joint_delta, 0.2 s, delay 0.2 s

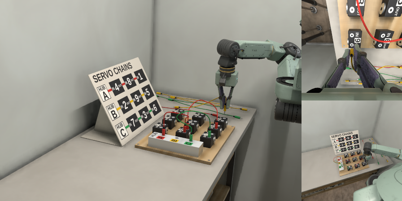R joints 85 111 -59 136 -56 101 -32, 490 -67 119, -2 -12 -99, 100 0 -2, 9. Torso joints 599. Base. Camera 175 1448 604, 38 -87 -30, -91 -41 3

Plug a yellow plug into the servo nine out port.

R497491481516482489508496 B500500500
